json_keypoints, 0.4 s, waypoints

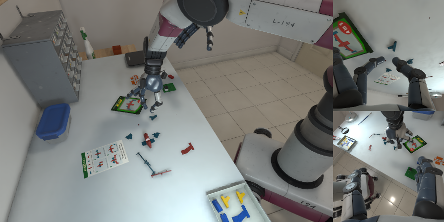R 559 -59 986, 6 75 -66, 97 -19 -12, 126, tips 0 -75 145, 23 74 147, 0 74 147, -23 74 147. L 638 181 807, 4 27 -96, -99 17 0, 17, tips 0 18 145, 23 -102 129, 0 -16 146, -23 -102 129. Camera 290 632 1309, 37 -63 -68, -88 -48 -4
{"right": {"points": [550.9, -149.3, 1065.1, 487.5, -45.4, 995.1, 629.7, -73.4, 977.0], "thumb": [0.0, -75.3, 145.1], "index": [23.0, 73.6, 146.7], "middle": [0.0, 73.6, 146.7], "ring": [-23.0, 73.6, 146.7]}, "left": {"points": [632.6, 148.2, 922.6, 619.8, 183.7, 807.2, 655.8, 177.4, 807.0], "thumb": [0.0, 17.8, 144.8], "index": [23.0, -102.1, 129.4], "middle": [0.0, -16.4, 146.5], "ring": [-23.0, -102.2, 129.4]}}

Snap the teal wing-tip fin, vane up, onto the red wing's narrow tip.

{"right": {"points": [551.0, -148.9, 1065.0, 487.5, -44.9, 995.0, 629.8, -72.9, 976.9]}, "left": {"points": [632.0, 148.4, 919.5, 619.5, 183.8, 804.0, 656.0, 177.4, 804.0], "thumb": [0.0, 17.8, 144.6], "index": [23.0, -102.6, 128.9], "middle": [0.0, -16.2, 145.9], "ring": [-23.0, -102.6, 128.9]}}
